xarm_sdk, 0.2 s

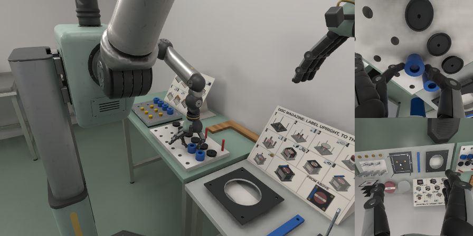R 402 -539 498, 0 0 -100, 0 100 0, 126, tips 0 -75 145, 23 74 147, 0 74 147, -23 74 147. L 434 -3 34, 0 0 -100, 71 -70 0, 40, tips 0 31 145, 23 -102 129, 0 -26 147, -23 -102 129. Base. Camera -68 -729 622, 45 77 -45, 87 -50 1
right.set_servo_cartesian([402.3, -539.0, 498.5, 179.9, -0.1, 180.0])
right.set_gripper_position(850)
right.move_thumb(0.0, -75.3, 145.1)
right.move_index(23.0, 73.6, 146.7)
right.move_middle(0.0, 73.6, 146.7)
right.move_ring(-23.0, 73.6, 146.7)
left.set_servo_cartesian([434.1, -3.3, 34.1, -179.8, -0.1, 45.2])
left.set_gripper_position(269)
left.move_thumb(0.0, 31.2, 144.5)
left.move_index(23.0, -102.4, 129.1)
left.move_middle(0.0, -26.5, 146.7)
left.move_ring(-23.0, -102.4, 129.1)
base.move(0.0, 0.0, 0.0)

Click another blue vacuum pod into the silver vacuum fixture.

right.set_servo_cartesian([402.2, -539.1, 498.4, 180.0, -0.1, 180.0])
left.set_servo_cartesian([434.7, -2.9, 40.4, -179.8, -0.1, 45.2])
left.set_gripper_position(168)
left.move_thumb(0.0, 26.2, 143.5)
left.move_index(23.0, -100.4, 131.1)
left.move_middle(0.0, -17.5, 143.7)
left.move_ring(-23.0, -100.4, 131.1)
base.move(0.0, 0.2, 0.0)
